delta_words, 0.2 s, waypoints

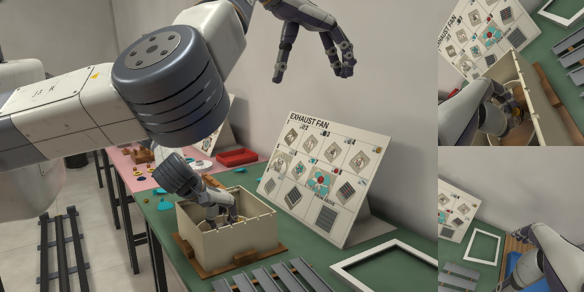R 154 86 677, 0 100 0, 98 0 17, 96, tips 15 -12 123, 21 106 124, 4 106 125, -13 107 122, -28 104 102. L -31 481 852, -1 99 14, -85 7 -53, 12, tips 15 -32 124, 23 -61 125, 6 -57 125, -10 -40 66, -22 -39 59. Base. Camera 1346, -2 29 96, 100 8 0

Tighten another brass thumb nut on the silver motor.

R right 0t500500500 L right 0 tipnear 1 cw 12 close 12t501491498i500504499m500502498r500500497l501500497 B500500500
